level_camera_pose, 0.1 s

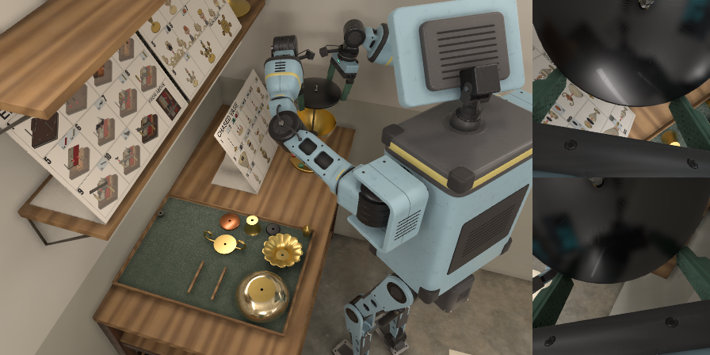R 241 937 1287, -18 98 -6, -32 0 95, 110. L 91 938 1235, 18 98 6, 32 0 -95, 110. Base. Camera 1274, -1 74 67, 100 1 0
R560734572482598494468500595110 L523735559518598506532500405110 B500500500

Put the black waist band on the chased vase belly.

R559735571480598494469500595110 L525736559520598506531500405109
